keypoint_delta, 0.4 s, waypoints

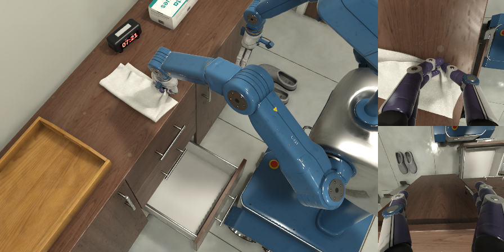R 204 1154 863, 0 100 1, -54 1 -84, 126, tips 0 -75 146, 12 74 147, -12 74 147. L -107 1134 705, -4 98 21, 85 15 -50, 0, tips 0 8 147, 12 -2 148, -12 -9 147. Camera 1955, -2 90 44, 100 2 0

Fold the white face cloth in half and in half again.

R499500500501501501501501501i500500500m500500500 L495503501506499500506500500t500481489i500515492m500516493
